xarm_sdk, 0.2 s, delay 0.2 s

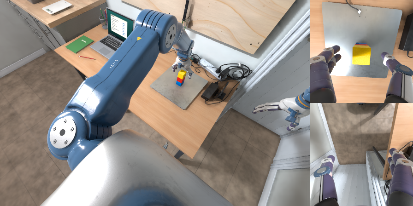R 659 -225 202, 0 0 -100, 0 100 0, 126, tips 0 -75 146, 12 74 147, -12 74 147. L 706 288 126, 21 0 -98, 0 -100 0, 99, tips 0 58 146, 12 -58 147, -12 -58 147. Camera 132 43 767, 38 33 -87, 63 -77 -1
right.set_servo_cartesian([658.9, -224.9, 201.6, -180.0, -0.2, 180.0])
right.set_gripper_position(850)
right.move_thumb(0.0, -74.9, 145.6)
right.move_index(11.5, 73.6, 146.7)
right.move_middle(-11.5, 73.6, 146.7)
left.set_servo_cartesian([706.4, 288.4, 125.6, 179.9, -12.0, 0.2])
left.set_gripper_position(667)
left.move_thumb(0.0, 57.9, 146.2)
left.move_index(11.5, -58.2, 147.5)
left.move_middle(-11.5, -58.1, 147.3)

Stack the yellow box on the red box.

right.set_servo_cartesian([659.0, -225.0, 201.6, -180.0, -0.2, 180.0])
left.set_servo_cartesian([706.2, 287.9, 159.2, 179.8, -11.7, 0.2])
left.set_gripper_position(850)
left.move_thumb(0.0, 76.1, 145.5)
left.move_index(11.5, -74.0, 147.0)
left.move_middle(-11.5, -74.0, 146.9)
